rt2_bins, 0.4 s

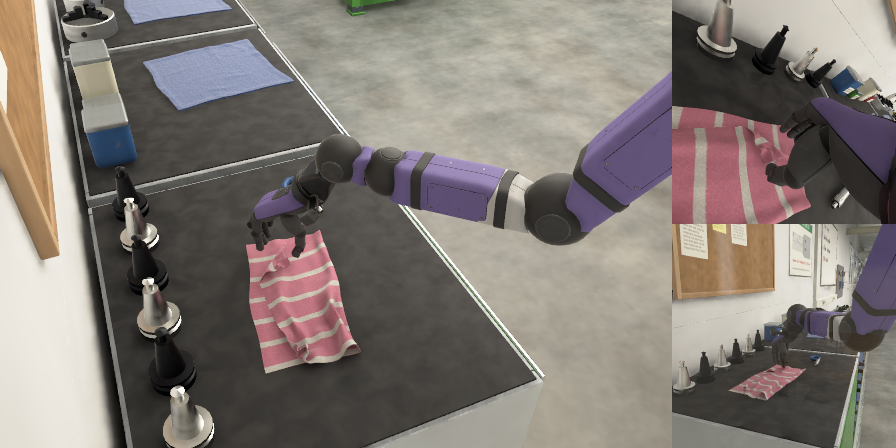R 555 -267 997, 0 0 -100, 92 -39 0, 52, tips 15 14 122, 21 81 123, 4 81 123, -12 82 120, -28 83 106. Base. Camera 478 558 1738, -3 -77 -64, -100 4 -1

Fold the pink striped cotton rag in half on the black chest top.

0 127 127 111 128 128 125 113 128 128 128 128 128 128 128 128 128 128 128 128 128 128 128 128 128 128
